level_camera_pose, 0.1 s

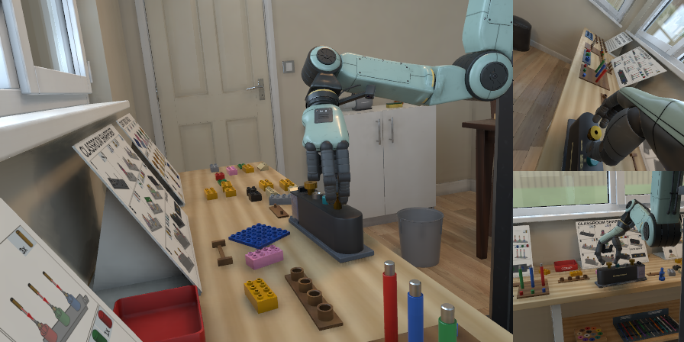R 133 210 732, 0 100 0, -19 0 -98, 38, tips 20 27 148, 31 85 150, 8 85 150, -13 49 79. Base. Camera 325, -2 21 98, 100 9 0
R533553433500600500481500402038t500500500i500500500m500500500r500500500 B500500500

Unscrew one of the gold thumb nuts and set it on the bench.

R533553433500600500451500413038m499501500r500500499
